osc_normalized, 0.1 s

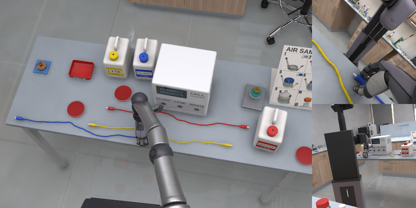R 517 -133 863, -11 -13 -99, -91 41 5, 29, tips 13 19 105, 18 61 105, 3 61 105, -10 61 102. Base. Camera -104 -121 2538, 42 -5 -91, -23 -97 -6

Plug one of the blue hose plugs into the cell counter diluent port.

[-0.001, -0.002, -0.001, 0.000, 0.000, 0.000, 0.51, 0.000, 0.000, 0.000, 0.000, 0.000, 0.000, 0.000, 0.000, 0.000, 0.000, 0.000, 0.000, 0.000, 0.000, 0.000]
